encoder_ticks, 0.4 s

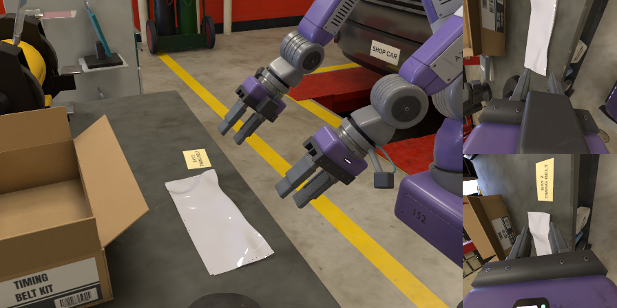R joints 30 7 -12 131 -55 -11 -77, 399 -432 982, 64 -14 -76, -76 0 -64, 37. L joints -87 55 -43 119 31 -3 -70, 399 -177 983, 63 -24 -74, -76 1 -65, 38. Torso joints 231. Camera 740 336 1395, -35 -80 -48, -91 40 0
2389,2133,1910,3535,1421,1926,1173,37,1057,2668,1558,3402,2400,2016,1254,38,231

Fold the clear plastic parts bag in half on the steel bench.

done
